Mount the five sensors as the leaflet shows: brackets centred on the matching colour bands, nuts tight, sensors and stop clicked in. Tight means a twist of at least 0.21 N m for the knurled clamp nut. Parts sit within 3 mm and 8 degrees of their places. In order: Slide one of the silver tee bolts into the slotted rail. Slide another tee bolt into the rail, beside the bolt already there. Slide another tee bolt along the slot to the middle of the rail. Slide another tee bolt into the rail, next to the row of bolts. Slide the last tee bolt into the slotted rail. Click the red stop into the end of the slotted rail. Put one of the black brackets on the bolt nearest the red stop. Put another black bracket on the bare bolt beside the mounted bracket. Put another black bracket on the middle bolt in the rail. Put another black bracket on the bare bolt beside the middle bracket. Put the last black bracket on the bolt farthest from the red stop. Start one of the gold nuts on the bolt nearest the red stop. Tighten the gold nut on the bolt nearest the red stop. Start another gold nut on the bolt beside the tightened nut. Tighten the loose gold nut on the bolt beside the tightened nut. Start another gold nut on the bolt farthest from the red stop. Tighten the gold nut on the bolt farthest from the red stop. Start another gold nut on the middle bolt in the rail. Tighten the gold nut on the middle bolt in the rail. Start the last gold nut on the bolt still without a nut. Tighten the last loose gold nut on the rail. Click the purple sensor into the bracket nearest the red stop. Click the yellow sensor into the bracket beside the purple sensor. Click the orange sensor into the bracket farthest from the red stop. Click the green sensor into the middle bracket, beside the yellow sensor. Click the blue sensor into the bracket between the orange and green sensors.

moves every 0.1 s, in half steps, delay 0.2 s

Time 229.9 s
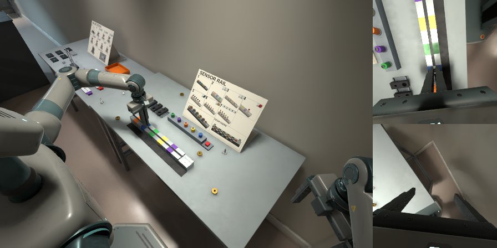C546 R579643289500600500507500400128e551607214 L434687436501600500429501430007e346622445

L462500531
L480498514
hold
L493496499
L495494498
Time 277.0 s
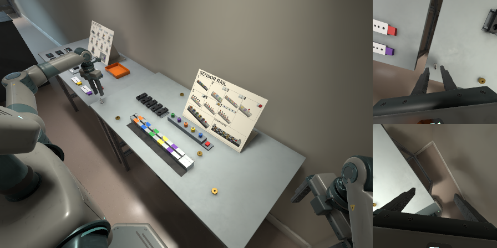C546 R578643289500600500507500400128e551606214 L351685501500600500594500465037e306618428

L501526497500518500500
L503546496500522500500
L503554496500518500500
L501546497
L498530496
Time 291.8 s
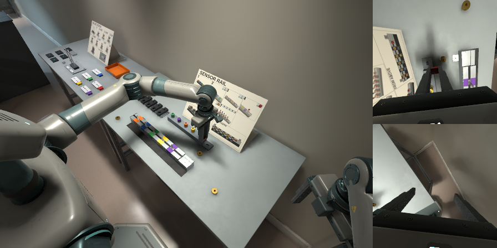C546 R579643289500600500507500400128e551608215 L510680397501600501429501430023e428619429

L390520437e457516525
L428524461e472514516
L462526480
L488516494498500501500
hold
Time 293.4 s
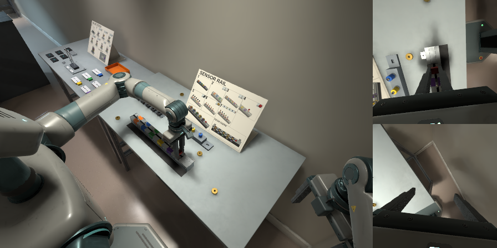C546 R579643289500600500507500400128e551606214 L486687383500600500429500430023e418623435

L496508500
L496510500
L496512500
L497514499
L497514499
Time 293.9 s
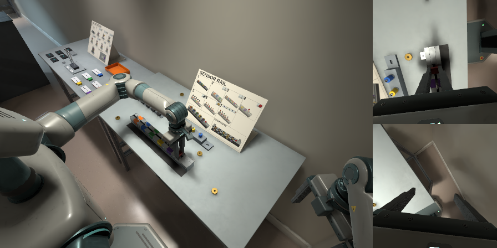C546 R579643289500600500507500400128e551606214 L486689383500600500429500430023e418625435

L496498500
hold
hold
hold
hold
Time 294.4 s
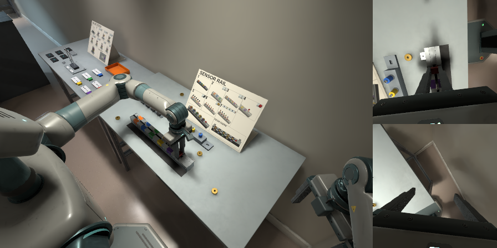C546 R579644289500600500507500400128e551607214 L486689383500600500429500430023e418625435

hold
L496496500
hold
L496494500
hold
hold
L497498499
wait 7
L497498499500500500514
L497498499500500500513
hold
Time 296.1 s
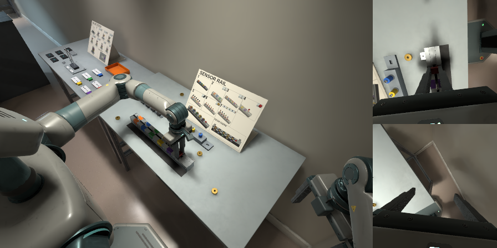C546 R579643289500600500507500400128e551606214 L486689383500600500429500430023e418625435

hold
L496494502
L496474502
L491450509500496500508
L481438540500478500500
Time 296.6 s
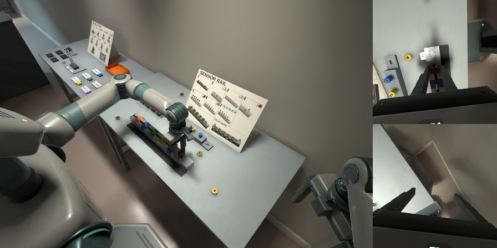C546 R579643289500600500507500400128e551606214 L486688383500600500429500430036e418624435

L469442579500458500500
L457466620500440500500
L448490642500428500500
L446504652500422500500
L447508654500422500500e403502528
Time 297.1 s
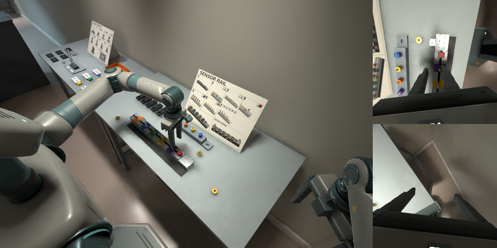C546 R579643289500600500507500400128e551606214 L479679402500600500456500410044e404619441

L449508653500422500500e411498522
L449508655502422499500
L448508655502422499500
L448510655502422499500
L447510654502422499500
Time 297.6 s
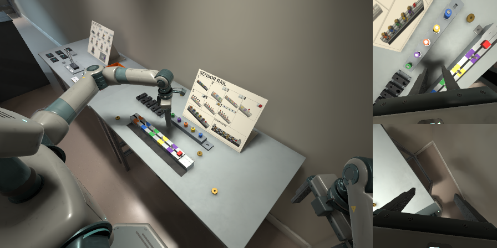C546 R579643289500600500507500400128e551607214 L468681437500600499516499401044e383620447

L449512648503424501500
L456516632503432501500e483506501
L466522605503446501500e491504500
L479524563502468499500
L491522527502486499500
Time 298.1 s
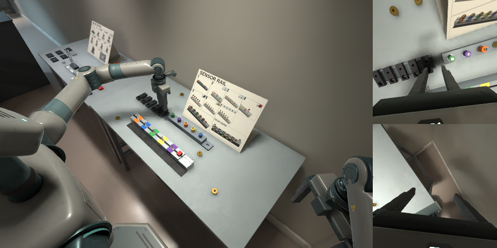C546 R579643289500600500507500400128e551606214 L458684468500600499566500425044e375621447

hold
hold
hold
hold
hold
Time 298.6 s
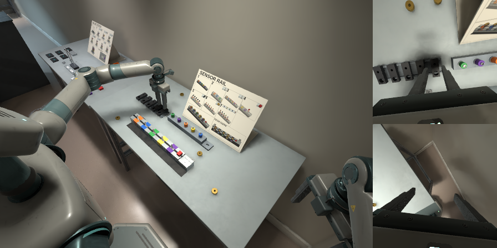C546 R579643289500600500507500400128e551607214 L457687472500600500570500429044e375622447

hold
hold
hold
L499498498
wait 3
L499512498
L498526496
L498546496
L497552499
L497544499
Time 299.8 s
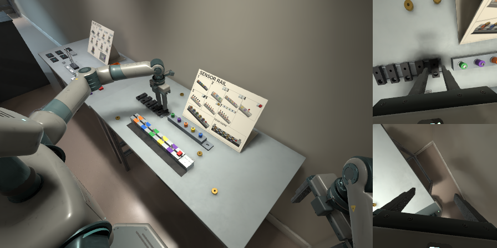C546 R579643289500600500507500400128e551607214 L457690471500600500570500429044e375624447

L498528501
hold
hold
L499500498
L499500498500500500460
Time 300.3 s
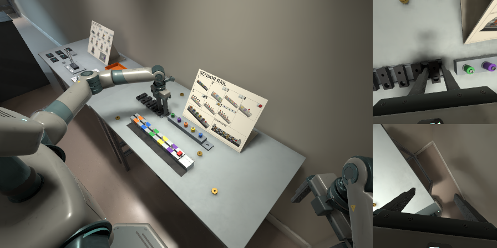C546 R579643289500600500507500400128e551606214 L457698471500600500570500429044e375628447

L497500499500500500460
L497498499500500500460
L497498499500500500490
L497498499500500500490
L497498499500500500490
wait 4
L499478498
L498454496
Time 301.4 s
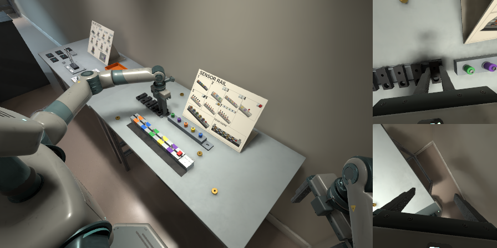C546 R579643289500600500507500400128e551607214 L457698471500600500570500429029e375628447

L500420482
L505402460e505454502
L515416420e507456501
L522444383e515472499
L525472357
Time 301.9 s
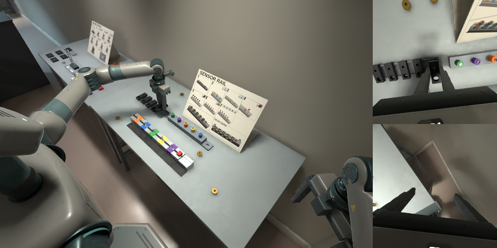C546 R579643289500600500507500400128e551606214 L458682465500600501570500429029e375620447

L527484348
L528488345
L530488344
L533488345e569496492
L533488345e582494486
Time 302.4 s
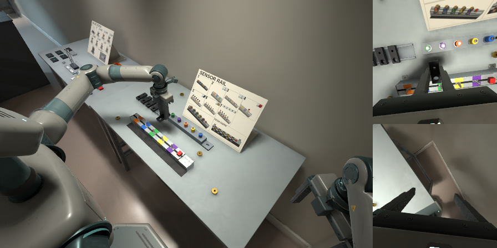C546 R579643289500600500507500400128e551607214 L465678432500600501570501429029e382619447

L533488345e589494482
Re502500504 L530492349e593494476
L525506371
L519520400
L510526442
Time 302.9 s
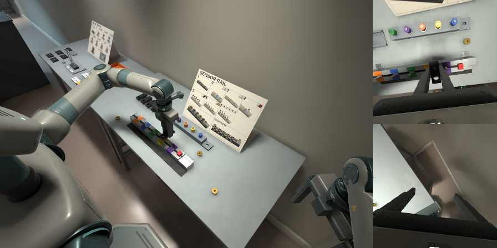C546 R579643289500600500507500400128e551606214 L472677399500600501570501429029e401617443

L503522474
L497514495
hold
hold
hold
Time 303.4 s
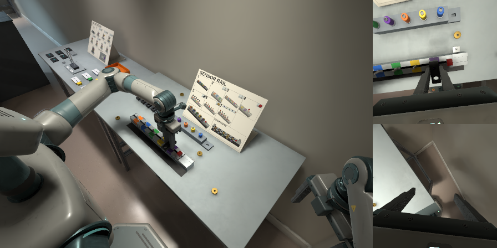C546 R579643289500600500507500400128e551606214 L474681391500600500570500429029e405620441

hold
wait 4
L496498502
hold
hold
hold
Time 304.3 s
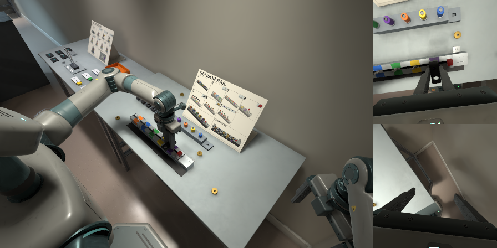C546 R579643289500600500507500400128e551606214 L474681391500600500570500429029e405620441

hold
L498500501
L499502503
L499504503
L496506502
L496508500
L496510500
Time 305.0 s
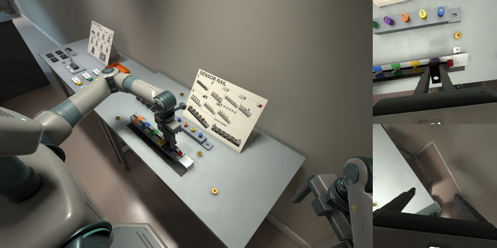C546 R579643289500600500507500400128e551606214 L474682392500600500570500429029e405621441

L497512499
L497512499
L497512499
L499512498
L499512498
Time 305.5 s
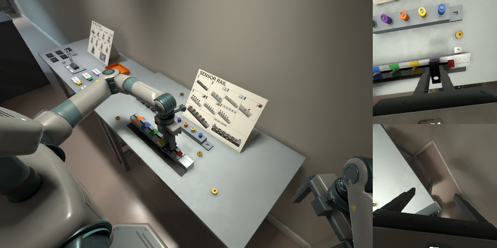C546 R579643289500600500507500400128e551606214 L474685392500600500570500429029e405622441

L499510498
L499510498
L499508498
L499508498
L497506499
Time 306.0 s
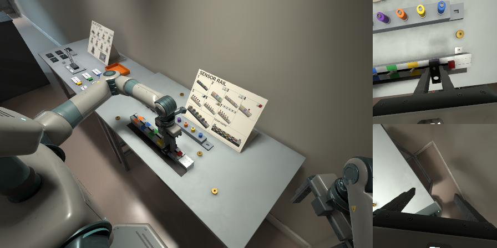C546 R579643289500600500507500400128e551606214 L474688392500600500570500429029e405624441

L497506499
L496506502
L496506502
L496506502
L497508499
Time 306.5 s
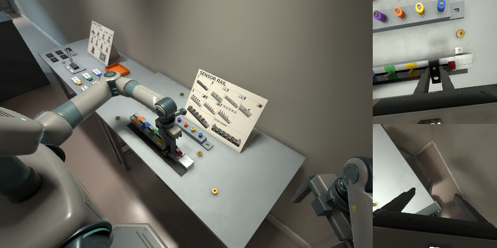C546 R579643289500600500507500400128e551606214 L474689391500600500570500429029e405625441

L498498501
hold
hold
hold
hold
hold
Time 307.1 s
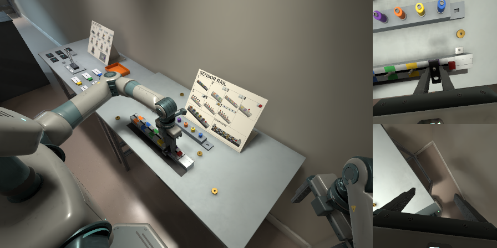C546 R579643289500600500507500400128e551606214 L474689392500600500570500429029e405625441

L496498500500500500515
hold
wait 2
L497494499
L497480499
L496460506
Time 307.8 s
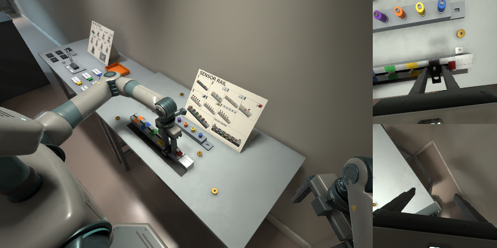C546 R579643289500600500507500400128e551606214 L474689392500600500570500429044e405625441

L491436527
L483428552
L470452592
L464484619
L456506636
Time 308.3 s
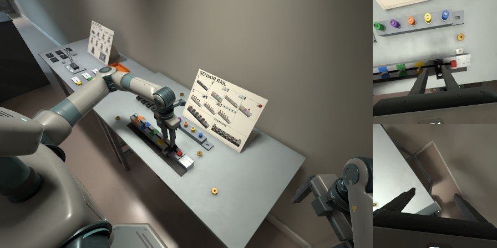C546 R579643289500600500507500400128e551606214 L472677400500600500570500429044e399619443

L455510639
L453512639502500499500e416504513
L453512639e423500510
L452514642
L454514641
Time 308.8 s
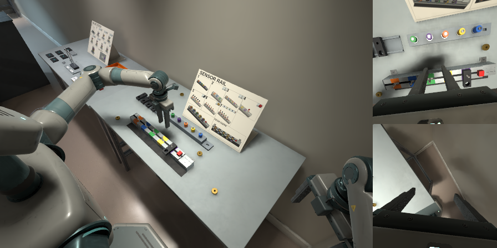C546 R579643289500600500507500400128e551606214 L463680431500600499570500429044e379620447

L454510641
L454510641
L454510641
L458512635e491502500
L463516617
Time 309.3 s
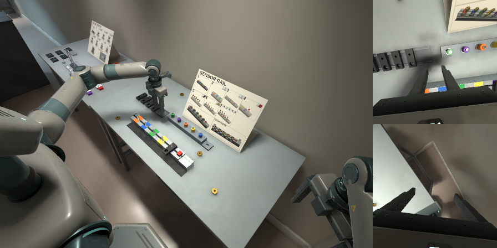C546 R579643289500600500507500400128e551606214 L453683463500600499570499429044e369621448

L470518592
L483518552
L493514523
L498508505
hold
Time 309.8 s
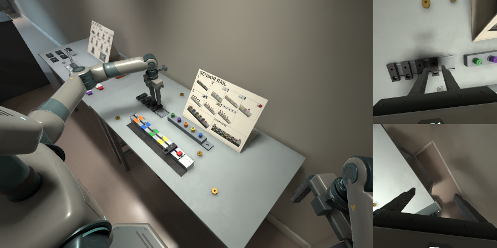C546 R579643289500600500507500400128e551606214 L447687482500600499570499429044e368622448

hold
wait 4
L499498498
L501498497
hold
hold
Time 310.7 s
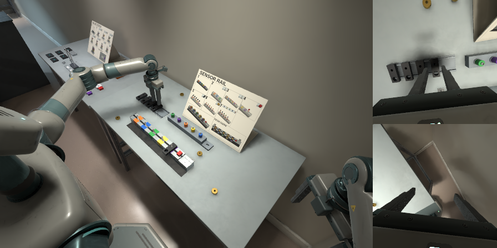C546 R579643289500600500507500400128e551606214 L447687482500600500570500429044e369623448

hold
L496510497
L498526496
L498544496
L498552496
L496544497
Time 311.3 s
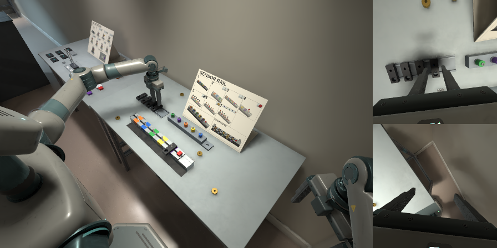C546 R579643289500600500507500400128e551606214 L447690481500600500570500429044e369625447

L497528499e506510499
L497512499e504498500
Le504498500
hold
hold
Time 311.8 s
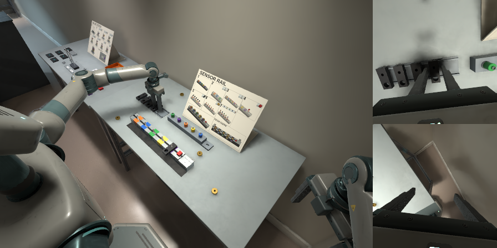C546 R579643289500600500507500400128e551606214 L447698481500600500570500429044e368627447

hold
L499498498500500500460
L499498498500500500460
L499498498500500500460
hold
hold
